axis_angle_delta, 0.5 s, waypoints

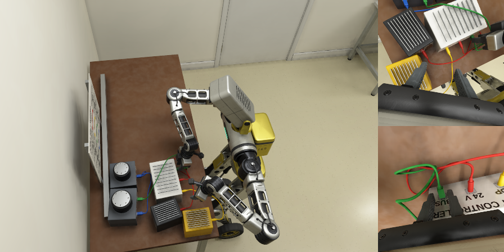R 348 16 80, 26 2 -96, -8 100 0, 28. L 304 244 225, 31 -31 -90, -56 -82 9, 60. Base. Camera 508 894 1704, -13 -57 -81, -99 16 5

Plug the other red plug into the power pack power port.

right position: -1.1 -0.8 7.0; rotation: 0.06 0.87 0.49 0.5; gripper: 3.7
left position: 0.1 0.0 0.1; rotation: 0.18 0.48 0.86 0.8
base: 0.0 0.0 0.0
